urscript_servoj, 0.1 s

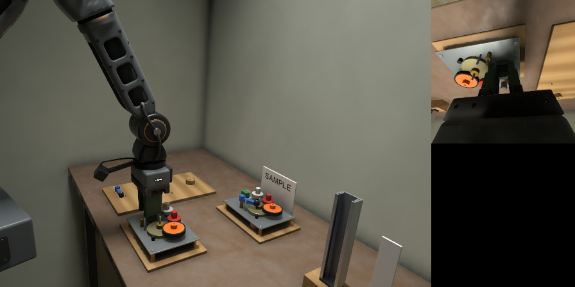R joints 17 32 123 0 25 -3, 415 -111 63, 0 0 -100, 25 97 0, 19. Torso joints 528. Base. Camera 22 -636 422, 72 62 -30, 67 -74 6
servoj([0.3032, 0.5518, 2.1470, 0.0035, 0.4388, -0.0488])
rq_move(203)
set_torso([0.528])
set_base([0.000, 0.000, 0.0000])

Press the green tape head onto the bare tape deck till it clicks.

servoj([0.3038, 0.5642, 2.1415, 0.0039, 0.4358, -0.0496])
rq_move(254)
